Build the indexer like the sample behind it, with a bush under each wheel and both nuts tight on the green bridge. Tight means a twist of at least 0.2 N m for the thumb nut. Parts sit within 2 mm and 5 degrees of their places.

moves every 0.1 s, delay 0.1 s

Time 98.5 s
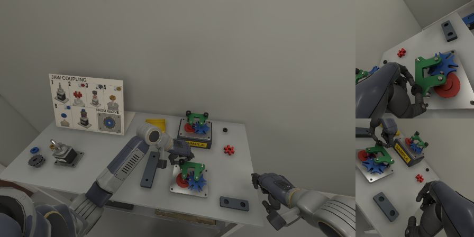C546 R568635291500600500481500598021t516521607i517572608m506544574r490540566l479539560e618584200 L505653332500600500402500479011t523472607i518437609m506455563r490457556l478459551e431627275

Lt500504501i500496500
Lt499505501i500496500
Lt496505500i499493499m500501505r500502504l500501504
Lt495502499i498495499m500502507r500501504l500501503
Lt496500499m500501507r500502507l501502505
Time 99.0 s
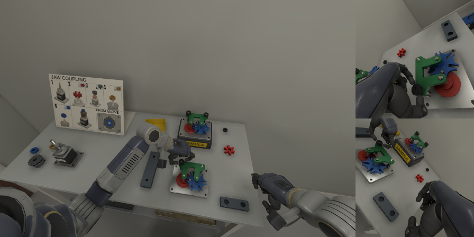C546 R568635291500600500481500598021t516521607i517572608m506544574r490540566l479539560e618584200 L504653332500600500402500479019t522478608i518431609m506456564r490458557l478459552e431627275

Lt497499499i499500500m500500506r500500504l501500503
Lm500499504r500500503l500500503
L499496499r500500502l500500503
L499491499m500500501r500500502l500500502
L500485499m500500501
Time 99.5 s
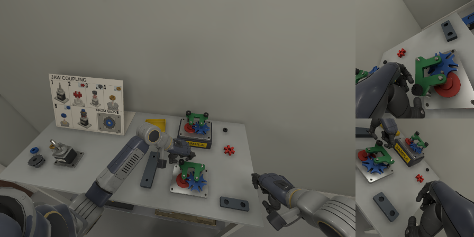C546 R568635291500600500481500598021t516521607i517572608m506544574r490540566l479539560e618584200 L504652332500600500402500479020t517478606i517428608m506456573r490459564l478460557e431627275

L500480499r500500501l501500501
L499480499r500501501
L499483499
L499490499
Ll500501500
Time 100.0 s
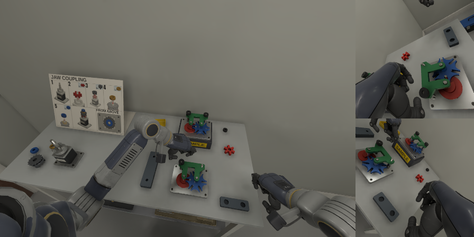C546 R568635291500600500481500598021t516521607i517572608m506544574r490540566l479539560e618584200 L505643332500600500402500479020t517478606i517428608m506456574r490460566l479460559e430625279

hold
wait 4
L499499500
hold
hold
L499500499
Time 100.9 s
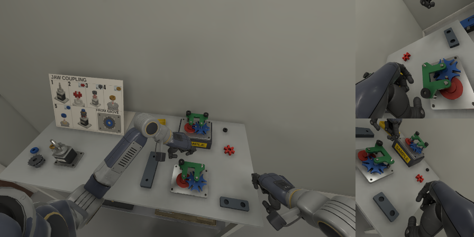C546 R568635291500600500481500598021t516521607i517572608m506544574r490540566l479539560e618584200 L504642332500600500402500479020t517478606i517428608m506456574r490460566l479461559e430625280

R499500501t500497500i500504500 L499499499
R499501509e509498516 L496491498500499500500
R500503520e514496532 L491484495500496500500
R500505535e514504547 L477484489500488500500
R500506548500501500500e508516556 L462487482500481500500
R499508556501502500500e501522559 L452489477500476500500
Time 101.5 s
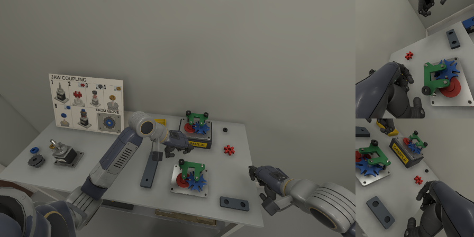C546 R568636300500600500481500598026t516518607i517576608m506544574r490540566l479539560e623584213 L499637330500600500404500471020t517478606i517428608m506456574r490460566l479461559e429626277

R499508559501502499500e497518559 L447491474500474500500
R500508560e494511558 L445495473499473500500
R501509561501502500500e492505555 L445499474499473501500
R501512561501502500500e488503553 L448501476499474501500
R501515561501502500500e485502550 L452502477499476501500
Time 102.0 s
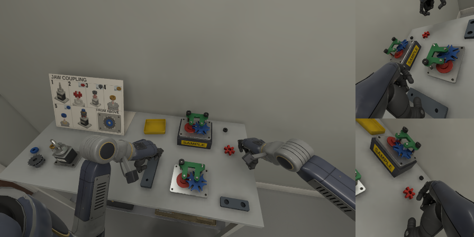C546 R569641332500600499484501599026t516518606i517576608m506544574r490540566l479539560e622591245 L472634317501600501429501430020t517478606i517429608m506456574r490460566l479461559e447635246

R501518560e481501547 L462503480499483501500
R500519559501502499500e477501546 L473503486499490501500
R500519559e473500545 L485502492499495502500
R501520558502502499500e468500544 L494501497
R502519556e464498542
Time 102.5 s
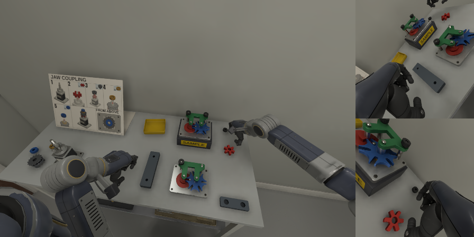C546 R568651365500600499487501599026t516518606i517576608m506544574r490540566l479539560e610591271 L454634309500600500452500412020t517478606i517429608m506456574r490460566l479461559e468632238

R502518551502502500500e460498540
R502517538
R502516523
R502510510
hold
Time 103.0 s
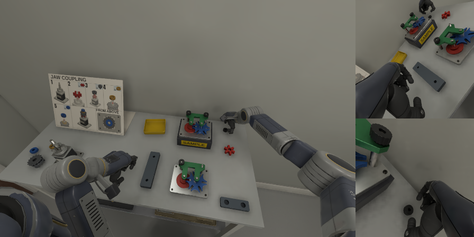C546 R569661388499600499489501599026t516518606i517576608m506544574r490540566l479539560e591591289 L454635309500600500452500412020t517478606i517429608m506456574r490460566l479461559e468632237

R501499499
hold
R500500499t500503500i500497500
R500504499t500505500i500495500
R500509499i500495500
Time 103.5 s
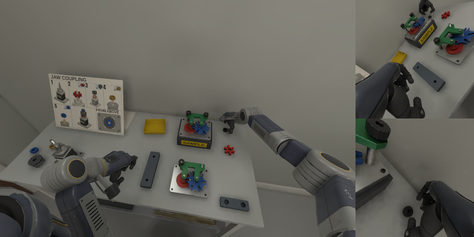C546 R569662389500600500489500599025t516519607i517575608m506544574r490540566l479539560e590592289 L454635309500600500452500412020t517478606i517429608m506456574r490460566l479461559e468632238

R500512499i501495500
R500513498i501495500
R499509498500500499500i501495500
R499504499t501503500i500495500
R500501499t501504500i500495500
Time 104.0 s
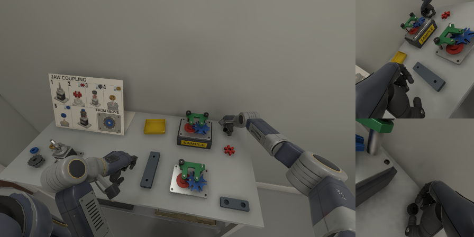C546 R569668389500600500489500599016t516524607i518567608m506544574r490540566l479539560e587594290 L454635309500600500452500413020t517478606i517429608m506456574r490460566l479461559e468632237

Rt501504500i500495500
Rt500500499i500499500
Rt500502498i501497498m500500499r500500499l500501499
Rt500506498i501494497m500500497r500500497l500500497
Rt500507498i501493497
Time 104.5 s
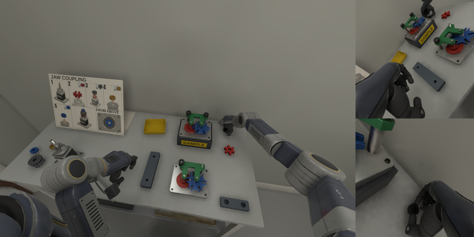C546 R569669389500600500489500599013t517526606i518563608m506544574r490540566l479539560e586594290 L454635309500600500452500412020t517478606i517429608m506456574r490460566l479461559e468632238

Ri501493497m500500497r500500497l501500497
Rt501507497i502491496m500500497r500500497l501501497
Rm500500497r500500497
Rm500500497r500500497l500500498
Ri501491496m500500497r500500497l500500498
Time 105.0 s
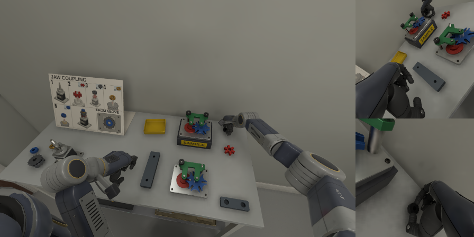C546 R569669389500600500489500599010t517528607i518564608m506544569r490540561l479540555e586594290 L454635309500600500452500412020t517478606i517429608m506456574r490460566l479461559e468632238

hold
Rm500500497r500501498l500501498
hold
R499496498
R499487498500499500500m500501498r499501499l500501499
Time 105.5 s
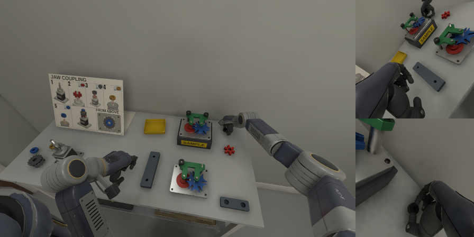C546 R569669389500600500489500599010t518528607i518564608m506544565r491541557l479540552e586594290 L454635309500600500452500412020t517478606i517429608m506456574r490460566l479461559e468632238

R497478491500495500500
R492473476500490500500e531495482
R486474461500485500500r500501499e537497473
R481478451500482500500e535501469
R476481447499481501500e529502469
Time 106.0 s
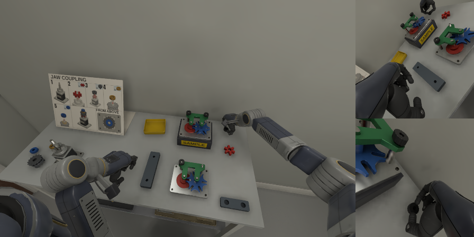C546 R566659380501600501476499597011t518528607i518564608m506545563r490542556l478541551e599592282 L454635309500600500452500413020t517478606i517429608m506456574r490460566l479461559e468632237

R473481447499481501500e523501472
R470482448499481500500e518500476
R467486449499481500500e513501481 L499500499
R463490451499481500500e509501486
R460492453499481500500e505501492
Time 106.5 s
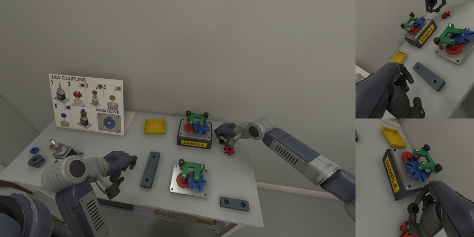C546 R551649353501600501444499583011t518528607i518564608m506545563r490542556l478541551e611593268 L454635309500600500452500413020t517478606i517429608m506456574r490460566l479461559e468632238

R459494455499481500500e501501497
R458494459499482500500e498500503
R463498466499485501500e496501505
R474505477499489501500
R486507487499494500500
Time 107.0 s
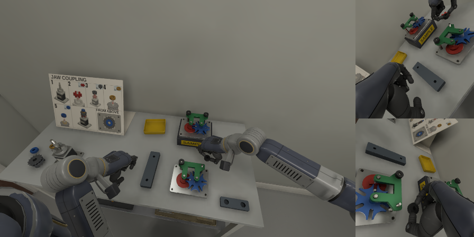C546 R531646331501600501420500561011t518528607i518564608m506545563r490542556l478541551e612593266 L454635309500600500452500413020t517478606i517429608m506456574r490460566l479461559e468632238

R494504494
Rt499506497r500501500
R500500499500500501500
hold
hold
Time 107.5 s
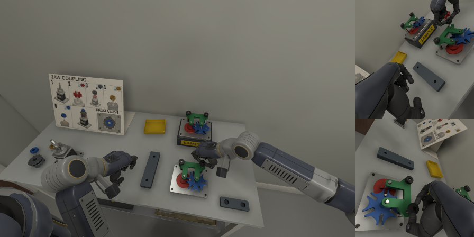C546 R527648327500600500417500556011t517528607i518564608m506545563r490543556l478541551e611595267 L454635309500600500452500412020t517478606i517429608m506456574r490460566l479461559e468632238

R500500500499500500500
R501501501497500501500
R501501501497500502500
R500502500
R500504499
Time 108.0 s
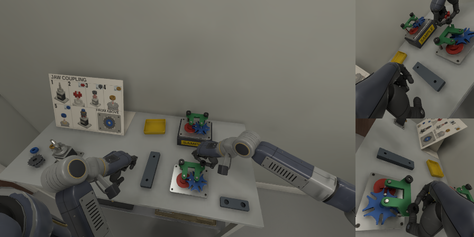C546 R527649328498600497417501556011t517528607i518564608m506545563r490543556l478541551e611595267 L454635309500600500452500412020t517478606i517429608m506456574r490460566l479461559e468632238

R499504499
R499504499
R499504499
R500503499
hold
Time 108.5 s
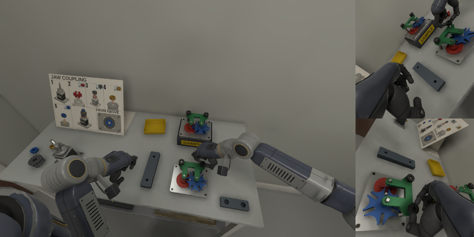C546 R527651328498600496417500556011t517528607i518564608m506545563r490543556l478541551e610596267 L454635309500600500452500412020t517478606i517429608m506456574r490460566l479461559e468632238

hold
Rt500503499i501495498
Rt500501500i500499500
Rt500499500i500501500
Rt500497500i500503500
Rt499495500i499504499
Rt499493500i499507499m500499502r500499502l500499501
Rt499497500i499505500m500499506r500497503l500499503
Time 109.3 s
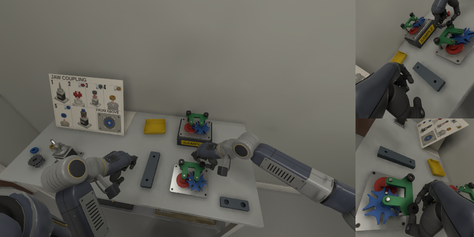C546 R527652328498600497417500556015t517525607i517567608m506545563r490543556l478541551e610596266 L454635309500600500452500413020t517478606i517429608m506456574r490460566l479461559e468632238

Rt500499499m500499508r500497504l500499503
R501500492501500499500m500499507r500499506l501499505
R504500478503500498500m500500505
R506500478504500498500m500500503r500499503l500500503
R506500497r500500502l500500502
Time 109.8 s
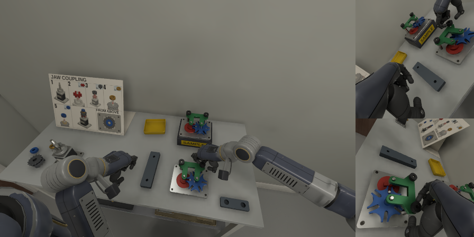C546 R528652324499600499417500556022t517522606i516574609m506543572r490540563l479540557e612597263 L454635309500600500452500412020t517478606i517429608m506456574r490460566l479461559e468632237

R511500514i501493498m500500501r500500502
R520500522l500500501e503491506
R513500524i500491497l500500501e499492511
R488500523i501490496e486497525
R470499514i500498499
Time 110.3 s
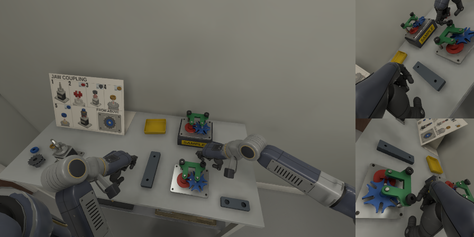C546 R533652329501600500417500556020t517522606i517571608m506543574r490540566l478540559e613595264 L455635309500600500452500413020t517478606i517429608m506456574r490460566l479461559e468632238

R476499495i500502501
R484499481
R482500476
R487500472t508500500
R507501466t515501500e514501477
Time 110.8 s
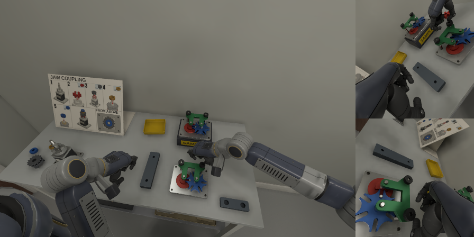C546 R524652329501600501417500556020t504522606i517571607m506543574r490540566l478540559e607596269 L454635308500600499452499412020t517478606i517429608m506456574r490460566l479461559e468632237

R518500476t516503499e518497474
R519499502t504501500e510494490
R515500518t499500500
R520501525t497500500i499501500
R517501530i498500500
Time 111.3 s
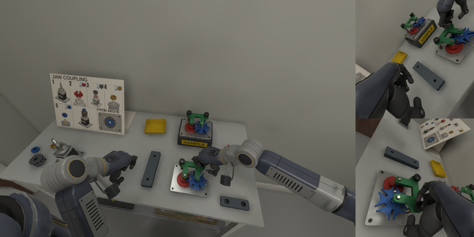C546 R529652324499600500416500555020t519523606i519572608m506543574r490540566l478540559e614595264 L455634309500600500452500413020t517478606i517429608m506456574r490460566l479461559e468632239

R491502525i499495499 L502500501500500500500
R472500514e482500527
R476499494e492500512 L498499497
R484498480
R481498475
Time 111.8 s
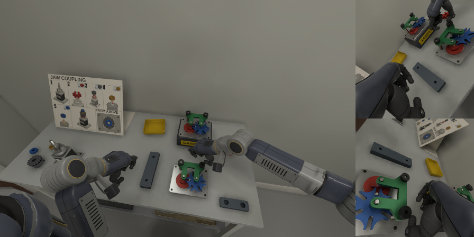C546 R525652332501600500417500556020t514523606i517572607m506543574r490540566l478540559e608594271 L454635309500600500452500413020t517478606i517429608m506456574r490460566l479461559e468632237

R487499472
R507500468t514503500
R521500480t511505499
R519500502t502501500e510493490
R514500517t499500500
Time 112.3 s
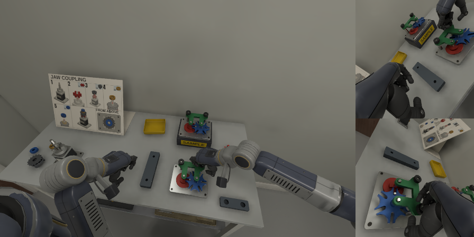C546 R528652322500600501417500556020t518523606i517571607m506543574r490540566l478540559e613596263 L454634309500600500452500412020t517478606i517429608m506456574r490460566l479461559e468632238

R520500525
R517501529t498499500
R490502524i500495499
R471500513e482500527
R476499494
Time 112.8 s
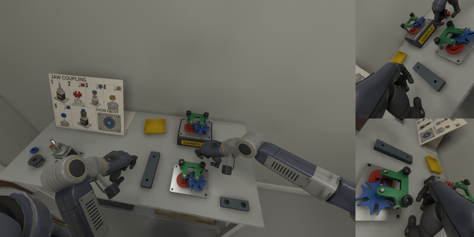C546 R530652332500600500417500556020t517522606i517572607m506543574r490540566l478540559e610593268 L454635309500600500451500413020t517478606i517429608m506456574r490460566l479461559e467632238

R484498481
R482499476
R487499472t508502500
R507500468t515503499
R521500480t511505498e518496474
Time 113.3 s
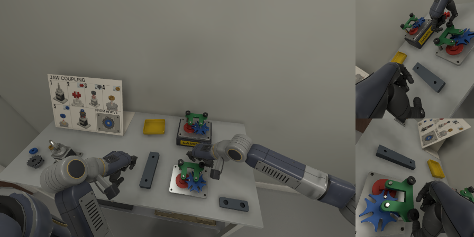C546 R522652326500600500417500556023t509519607i517571607m506543574r490540566l478540559e608595269 L454635308500600500452500413020t517478606i517429608m506456574r490460566l479461559e467632237

R519500503t502501499
R515500518t498500500
R521500525
R517501528
R489503523i499495500
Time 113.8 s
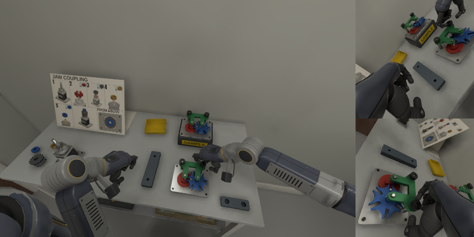C546 R532652328500600501417500555022t517523606i517576608m506543574r490540566l478540559e615592265 L455635309500600500452500413020t517478606i517429608m506456574r490460566l479461559e469632239

R471500513i500499500e482500528
R476498494
R484498481
R481499476
R487499471
